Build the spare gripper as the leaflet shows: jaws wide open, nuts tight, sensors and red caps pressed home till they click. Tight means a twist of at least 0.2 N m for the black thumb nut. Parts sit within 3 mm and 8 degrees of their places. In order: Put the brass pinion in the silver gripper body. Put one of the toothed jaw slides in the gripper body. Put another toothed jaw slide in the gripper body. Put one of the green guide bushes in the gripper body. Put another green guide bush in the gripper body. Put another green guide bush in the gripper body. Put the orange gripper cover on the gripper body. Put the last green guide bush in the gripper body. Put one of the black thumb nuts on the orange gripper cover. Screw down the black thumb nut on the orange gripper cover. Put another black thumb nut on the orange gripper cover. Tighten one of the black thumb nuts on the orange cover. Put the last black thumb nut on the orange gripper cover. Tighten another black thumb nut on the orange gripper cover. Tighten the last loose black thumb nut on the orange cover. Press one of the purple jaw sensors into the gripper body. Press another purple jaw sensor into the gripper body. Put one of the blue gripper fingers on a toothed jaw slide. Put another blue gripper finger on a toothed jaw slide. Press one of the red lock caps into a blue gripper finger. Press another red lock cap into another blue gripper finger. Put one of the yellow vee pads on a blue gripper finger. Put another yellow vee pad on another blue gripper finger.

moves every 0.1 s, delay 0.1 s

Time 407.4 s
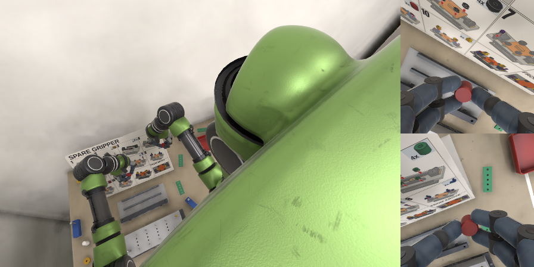C559 R458681345500600500599500512008t500487645i512513646m488511646e531656283 L420699315500600500565500576008t500512645i512485646m488488646e449650227 E445559

B463470423
B462469421
B462469420
B462469420
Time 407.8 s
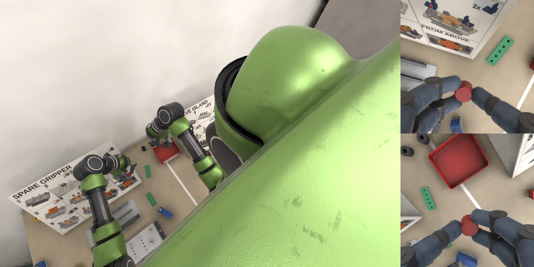C559 R458681345500600500599500512008t500487645i512513646m488511646e527656283 L420699315500600500565500576008t500512645i512485646m488488646e447650225 E445559

B462469421
B463471424
B465472428
B468474433
